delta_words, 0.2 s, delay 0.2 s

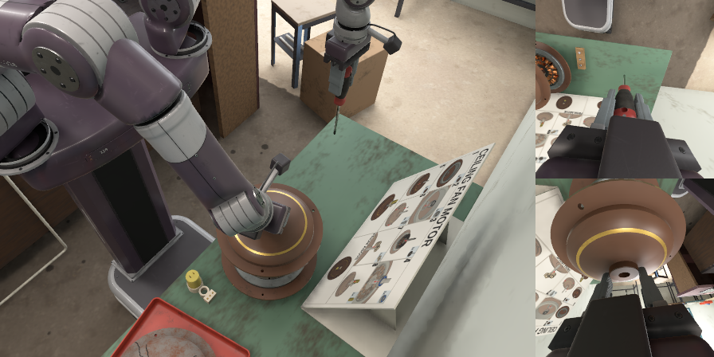R 3 666 417, 21 85 49, -92 0 40, 48. L 161 594 708, 0 100 0, 67 0 74, 33. Base. Camera 865, 0 80 60, 100 0 0

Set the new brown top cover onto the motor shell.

R left 1 down 28 tipaway 0 close 10 L right 0 close 10 B500500500
